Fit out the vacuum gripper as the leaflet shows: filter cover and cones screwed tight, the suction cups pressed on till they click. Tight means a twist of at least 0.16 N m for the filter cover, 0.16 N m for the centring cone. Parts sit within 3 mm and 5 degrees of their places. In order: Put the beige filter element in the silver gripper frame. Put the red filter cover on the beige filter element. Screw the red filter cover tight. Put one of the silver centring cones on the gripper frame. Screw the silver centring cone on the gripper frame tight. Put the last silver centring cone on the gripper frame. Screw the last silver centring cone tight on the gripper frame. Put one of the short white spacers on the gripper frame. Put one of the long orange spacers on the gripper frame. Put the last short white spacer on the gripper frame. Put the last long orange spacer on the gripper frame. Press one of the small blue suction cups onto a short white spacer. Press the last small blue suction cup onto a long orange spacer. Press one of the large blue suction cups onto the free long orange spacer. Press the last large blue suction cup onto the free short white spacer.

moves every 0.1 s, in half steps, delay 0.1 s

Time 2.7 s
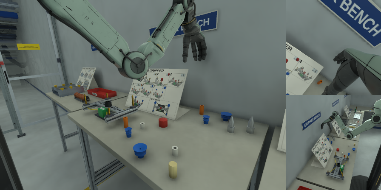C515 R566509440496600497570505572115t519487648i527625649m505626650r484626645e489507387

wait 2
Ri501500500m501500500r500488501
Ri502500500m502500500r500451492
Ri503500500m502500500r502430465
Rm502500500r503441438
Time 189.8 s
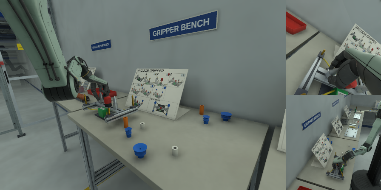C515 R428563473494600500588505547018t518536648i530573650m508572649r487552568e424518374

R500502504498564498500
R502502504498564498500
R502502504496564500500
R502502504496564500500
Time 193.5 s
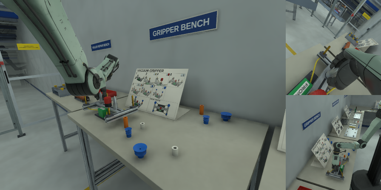C515 R425564477504600497412505548031t519531649i530581650m508581650r487549580e445515381

R500498498498436502500
R500498500498436500500
R502498500498436500500
R500498500498438500500
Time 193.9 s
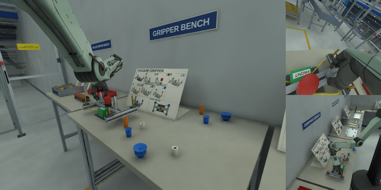C515 R424564477505600500400505494031t519531649i530581650m508581650r487549580e447503396

R500500500498444500500
R500498500498462500500
hold
R500498498500498498500
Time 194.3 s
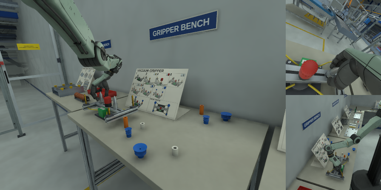C515 R423564476504600500406504465031t519531649i530581650m508581650r487549580e446492405

hold
Rt501501500m500499500
R500502500t501504500i500497500m500496500
Rt500505500i500496500m500495500
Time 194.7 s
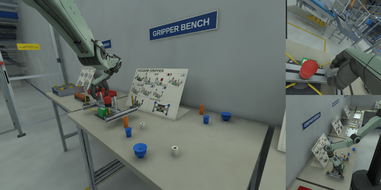C515 R423563476505600500406505465030t519531649i530581650m508580650r487549580e446492405

R502500500t500505500i500496500m500495500
Rt500504500i500496500m500496500
R500500500500502500500t501507498i500497499m500497498r500500499
R500500500500504500500t502519494i499491497m499491496r500500497
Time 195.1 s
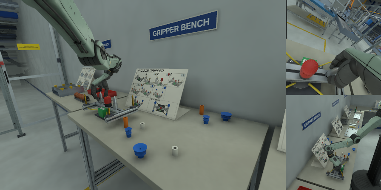C515 R424564476505600500406505466022t519536649i531577650m508576650r487549580e446492405

R500500500500520500500t503527490i498487496m499487494r500500496
R500498500500542500500i498488496m499488495
R500498498502556500500t503526491i498487496m500489496r500500497
R498498498502562500500t503525492r500500497
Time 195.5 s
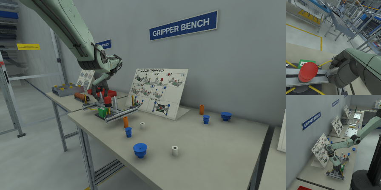C515 R424564477505600499400505493017t519538648i531576649m508573649r487549575e447502396

R498498500500564500500t503524492i498488496r500500497
R498498500500564500500t503522493i498489497m499491496r500501497
R498498500502564500500t503519494i498491498m499492497r500501497
R498498502502566500500t503517495i498492498m500493497r500501497
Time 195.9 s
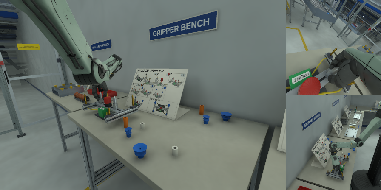C515 R425564477504600496407505536017t519538648i531575650m508573649r487549572e446514382

R498498502502564500500t503515496i499493498m500495498r500501497
R498500502502564500500t502514496i499494498
R498500502500564500500t502512496i499495498m500496498r500501498
R498498502500564500500t502511497m500497499r500501499
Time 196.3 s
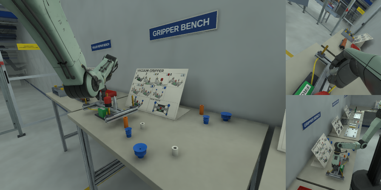C515 R427564477502600495436505576018t519537648i531575650m508573649r487551568e442522370

R498500502502564498500
R498498502502564498500t503516495i499494498m500495498
R498498502502564498500t503518495i499493498
R498500504502564498500m500494498
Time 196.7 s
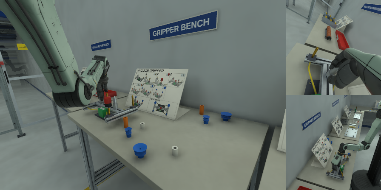C515 R428564476499600494480505598018t519537648i531575649m508573649r487551568e438525362

R498500504500564498500t504519495i498492498m500493498
R498498504500564498500
R500500504500564498500
R500500504500564498500t504517495i499494498m500495498
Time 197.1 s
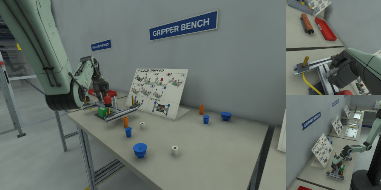C515 R428564475496600496529505596018t518537649i530574650m508572649r487551568e433525362

R500500504500564498500t504515496m500497499
R500500504500564498500t503513497i499495499
R500500504500564498500t503512497i499496499m500498499
R500500506498566498500
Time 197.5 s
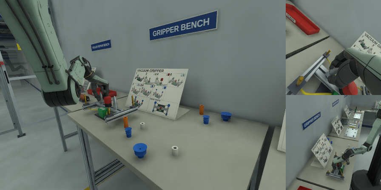C515 R428564473494600499575505566019t518536649i530574650m508572650r487551568e427521369

R500500506498566498500t503511497i500497499
R500500504498564498500t504511497m500498499
R500500504498564498500
R502500504498564498500t505513497
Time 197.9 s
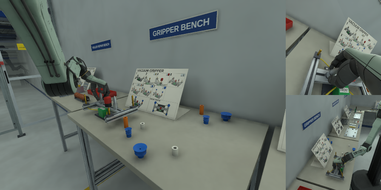C515 R428564472494600501596505528019t518536649i531574650m508573649r487551568e422513381

R502500504498564498500t505515496i499496499m500497499
R502500504498564500500t505516496i499495499m500496499
R504498504498550500500
R504498504498524498500
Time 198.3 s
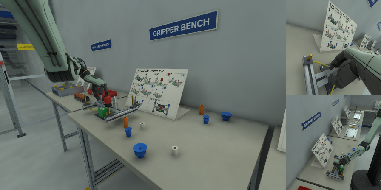C515 R426564471495600503598505481018t518536648i531574650m508573650r487551568e419502394

Rt505514496i499495498
Rt506513497m500497499
R506500503t506512497i499496499
Rt503506499i500498500m500499500
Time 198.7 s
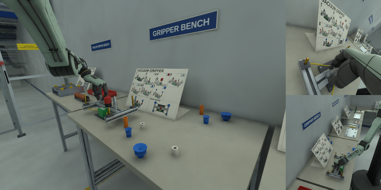C515 R426564471496600503597505475019t518536649i531574649m508573650r487551568e418501395

R504500504t499500500i500500501m500501500
hold
R504502504500498500500t500500499i500501500m500501500
R500502502500482500500t501500500m500501500
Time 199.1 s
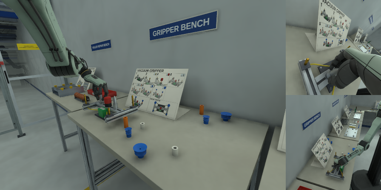C515 R427564472496600503597505475022t516533649i531574650m508575650r487551568e419501395

R500500502500456500500i500502500m500501500
R500498500500440500500t502497500i500505500m500505500r500500501
R500500498500436500500t502496500i500505500m500507500r500498506
R500502498500436500500r500499506
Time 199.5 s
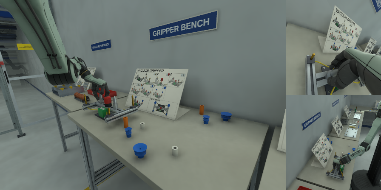C515 R428564473495600500597505522031t519530649i531580650m508581650r487550571e421511384

R500502500500436500500t501500500i500502500m500502500r500499507
R500500500500436500500r500499506
R502500500502434500500r500498505
R502500500502436500500r500499503
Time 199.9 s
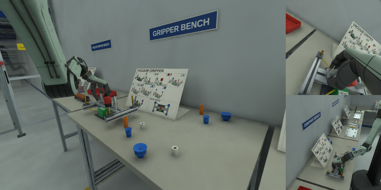C515 R428564474495600498579505561032t519531649i531581650m508582650r487549578e426520372

R500502500500436500500
R500502500500436500500r500500501
R500502500502436502500
R500500500502436502500
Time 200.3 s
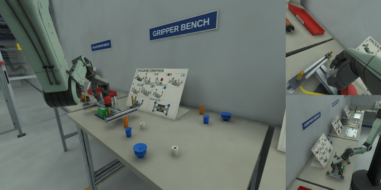C515 R428564475498600496534505594032t519531649i531581650m508582650r487548580e432524363

R500500500500436502500
R500500500500436502500
R500502500500436502500
R500502500498436502500
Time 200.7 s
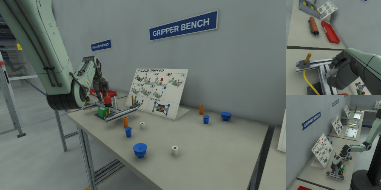C515 R428564476500600495491505599032t519531649i531581650m508582650r487548580e437525362

R500500500498436502500
R500500500500434502500
R500500500500434502500
R502500500498436502500
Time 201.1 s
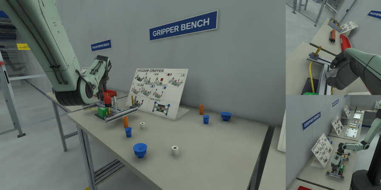C515 R427564477502600496444504583032t519531649i531581650m508582650r487548580e441523368

R502500500498436502500
R500502500498436500500
R500500500496436500500
R500498500496436502500
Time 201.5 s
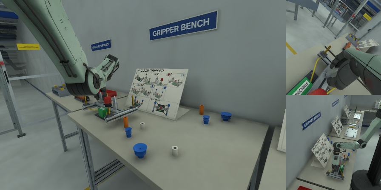C515 R425564477504600497411505546032t519531649i531581650m508582650r487548580e445516380

R502498500498434502500
R502498500498434500500
R500498500498436500500
R498498498498438500500
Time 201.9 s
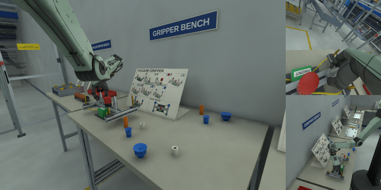C515 R424564477505600499400505491032t519531649i531581650m508582650r487548580e447504395

R498498498500442500500
R500498500500452500500
R500498500498474500500
R500498500498492498500
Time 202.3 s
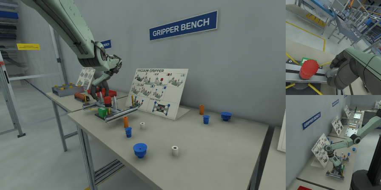C515 R423564476505600500407504463032t519531649i531581650m508582650r487548580e446492405

hold
hold
Rt500503500i500497500m500497500
Rt500506500i500494500m500494500
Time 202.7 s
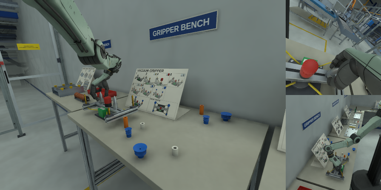C515 R423564476505600500407505463031t519531649i531580650m508581650r487548580e446491406

Ri500494500
R502500500500502500500t500505500i500495500m500495500
Rt500505499i500497499m500498499
R500500498502506500500t501514496i499493497m500494497r500500497
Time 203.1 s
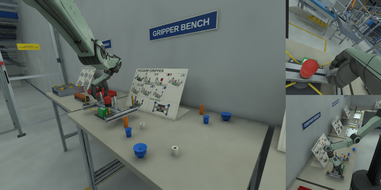C515 R424564476505600500407505464021t519536649i531575651m508575650r487548580e446492405

R500500500502526500500t502515495i499493497r500500496
R500500500500546500500t502512496i499494498
R498500500500558500500t502513496i499492498m499493498r500500496
R498500500500562502500t502516496i498491498m499492497
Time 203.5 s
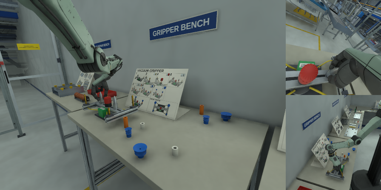C515 R424564476506600499400505494019t519537648i531575650m508574649r487548575e447503396

R498500500500564502500t502520494i498489497m499491497r500500497
R498500500500566500500t503522493m500491496r500501497
R498500500502564500500t502520494i498490497m500492497r500501497
R498500502502564500500t502518494i498491497m500493497r500501497
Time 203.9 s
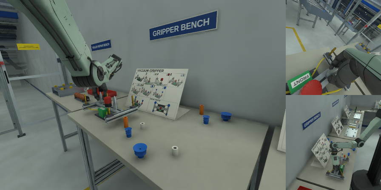C515 R426564477503600496413505548018t519537648i531574650m508573649r487549571e446515381

R500500502500564500500t502517495i498492498m500494498r500501497
R500502502500564500500t502516496i499493498m500495498
R498502502502564498500t502515496r500501498
R498502502502564498500t502514496i499493498r500502499
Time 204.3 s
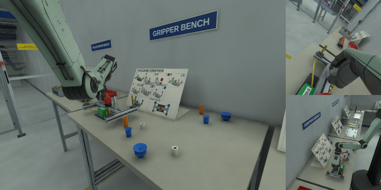C515 R427564477502600495441505581019t519536649i531574650m508573649r487550568e442522369

R500502502500564500500t502513496i499494498m500496498
R500502502500564500500t502513497
R500502502500564498500m500497499
R500500502500564498500m499496499
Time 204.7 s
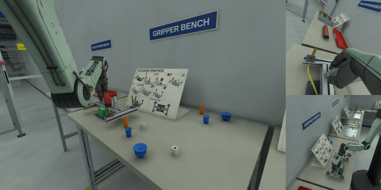C515 R428564476498600495487505599019t519536649i531573650m508573649r487552567e438525362

R500502502500564498500t502514496
R500502502500564498500i498495499
R500500504500564496500t502513497m500497499
R500502504500566496500
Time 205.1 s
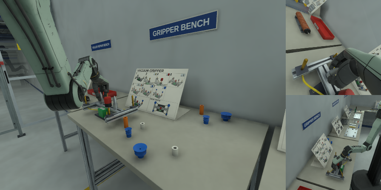C515 R428564475496600496536505593019t519536649i531573650m508573649r487552567e433525362

R500502504500566498500t502512497
R500502502498564498500t503511497i499496498m500498499
R502502502498564498500
R502502504498566498500t503510498i500497499
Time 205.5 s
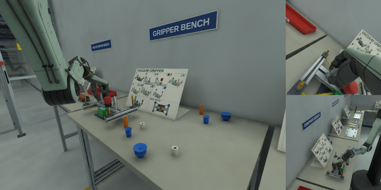C515 R428564473495600499576505565019t519535649i530573649m508573649r487552567e427521369

R502502502498566498500t503514497i500496499
R502502502498564498500t504518495i499494498m500496498
R502502504498564498500
R502502504496566500500t504516496
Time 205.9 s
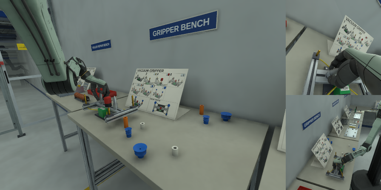C515 R427564472495600502598505520018t518536649i531573649m508573649r487552567e421513382

R502500502496566500500
R504500502498564498500t505518495i499493498m500494498
R504500502498544498500
R504500502498518500500
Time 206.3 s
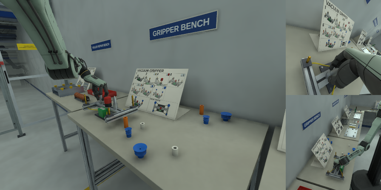C515 R426564472496600504597505477018t518536648i531573649m508574649r487552567e418501394

hold
R504500502498500500500t505516495i499494498m500495498
hold
Rt504515496
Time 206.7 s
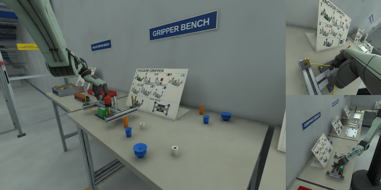C515 R426564472496600503597505475018t518536648i531573649m508574649r487552567e418501395

Rt502507499i499498500m500498500
Rt500500501i500501500m500500501
R502500502498498500500t500499500m500501500
Ri500501500
R502502500498478500500t501500499i500501500m500501499
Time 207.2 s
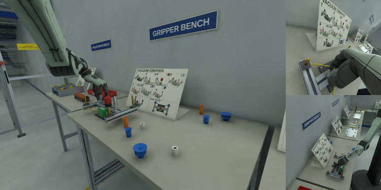C515 R427564472495600503597505476022t517534649i531574649m508575650r487552567e419501395

R500500498500452500500t501499500i500502500m500502500
R500500496500438500500t501496500i500505500m500505500
R500500498500434498500i500504500
R500500498500436498500t500498500i500503500r500499501
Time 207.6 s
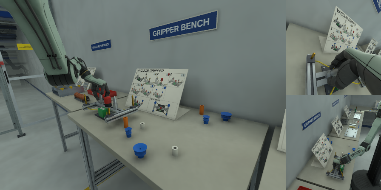C515 R428564472495600500598505518030t519530649i531578650m508580649r487552567e421512383

R500502500500436500500i500502500r500498506
R500502500500436500500t501501500i500502500r500497508
R500500498502436500500m500501500r500497508
R502500498502434502500r500499506
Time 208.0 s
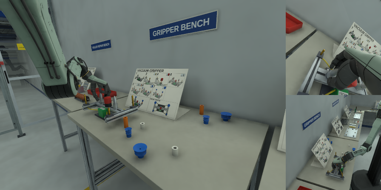C515 R428564474496600498578505563031t519530649i531580650m508581649r487549575e426520371

R502502500500434502500r500500504
R500502500500436500500
R500502500500436500500
R500502500500436502500
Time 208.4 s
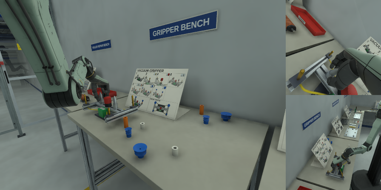C515 R428564475498600495537505593031t519531649i531581650m508581649r487549579e432525363

R500502500500436502500
R500500500500436502500
R500500500500436502500
R500500500500436502500
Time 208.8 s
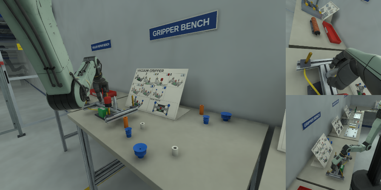C515 R428564476500600495488505599031t519531649i531581650m508581649r487549579e437525362

R500502500500436502500
R500502500498434502500
R502500502498436502500
R500498500498436502500
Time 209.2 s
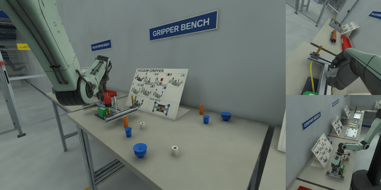C515 R427564477503600496442505582031t519531649i531581650m508581649r487549579e442522368

R500500498498434502500
R500500500498434502500
R500500502496436502500
R500500502496436500500
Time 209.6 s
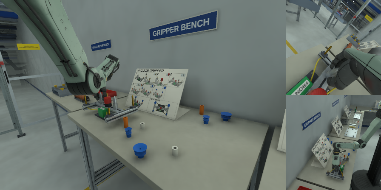C515 R425564477504600497410505544031t519531649i531581650m508581649r487549579e445515381

R500500500498436500500
R500498498498436500500
R500498498498436500500
R500498500500438500500
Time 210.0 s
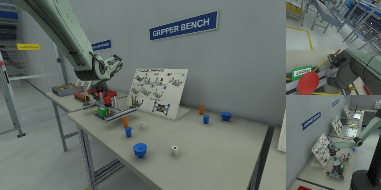C515 R424564477505600499400505495031t519531649i531581650m508581649r487549579e447503395

R502498500500442500500
R502498500498454500500
R500496500498478500500
hold
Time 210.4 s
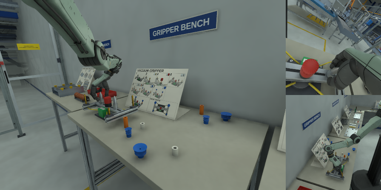C515 R423564476505600501407505463031t519531649i531581650m508581649r487549579e446491405

hold
hold
Rt500504500i500498500m500498500
R500502500t500505500i500496500m500496500
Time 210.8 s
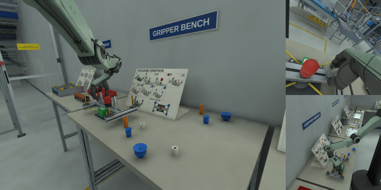C515 R424564476505600500407505463030t519531649i531580650m508581649r487549579e446492405

Rt500505500
R500500500t500505500i500496500m500496500
R500498500500502500500i500496500m500496500
R500500500500508500500t501511497i499496499m500496499r500500499
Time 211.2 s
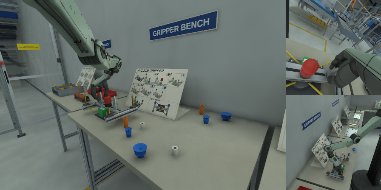C515 R424564476505600500407505464021t519536649i531576650m508576650r487549579e446492405

R500500500500526500500t502523492i498491497m500492496r500500496
R500500498500544500500t503527490i498489496m500490495
R498500498500554500500t503522492i499490496m500492496r500500496
R498498498502560500500t503523492i499488496m500490496r500500497
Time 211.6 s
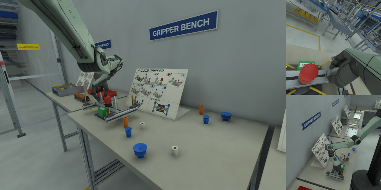C515 R424564476505600498400505493018t519539648i531575649m508575649r487549575e447502396

R498498498502564500500t503522493m499491497r500500497
R498500500500566500500m499490497r500501497
R498500500500566500500
R496500500502564500500t503521493i498490497m500492497r500501497
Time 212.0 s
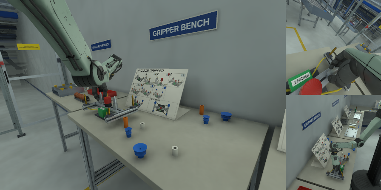C515 R426564477504600496409505541017t519538648i531575649m507574649r487549571e446514382

R496500502502564500500t503520493m500493497r500501497
R498500502502566500500t503519494i498492498m500494498
R498500502502566500500t502518494r500501498
R496500502500564500500m500495498r499501499
